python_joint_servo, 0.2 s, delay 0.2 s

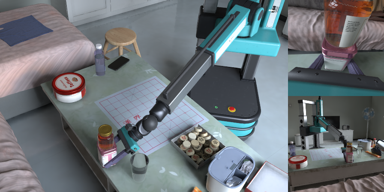R joints 31 72 330 -51 -28 63, 865 -600 23, 45 -69 -56, -84 -55 0, 74. Torso joints 350. Camera 1729 -315 1192, -75 -10 -66, -16 99 3
arm.servo_j([0.538, 1.251, 0.330, -0.887, -0.489, 1.092])
arm.gripper.move(0.074)
torso.move(0.350)

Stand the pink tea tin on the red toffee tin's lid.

arm.servo_j([0.538, 1.278, 0.322, -0.852, -0.505, 1.051])
arm.gripper.move(0.064)
